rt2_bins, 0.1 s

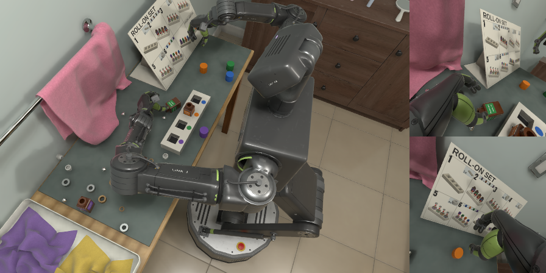R 351 -427 983, 0 1 -100, 91 -42 -1, 33, tips 15 23 124, 23 71 125, 6 71 125, -10 41 66, -21 39 60. L 435 -164 863, -42 -64 -64, -84 55 0, 54, tips 15 -13 124, 24 -81 126, 6 -81 125, -10 -40 66, -21 -39 60. Base. Camera 141 491 1836, 7 -49 -87, -97 -25 6

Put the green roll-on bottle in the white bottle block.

0 128 128 128 128 128 128 168 128 128 128 128 128 128 128 128 128 128 128 128 128 128 128 123 125 121 128 128 126 111 128 128 128 128 128 128 128 128 128 128 128 128 128 128 128 128 128 128
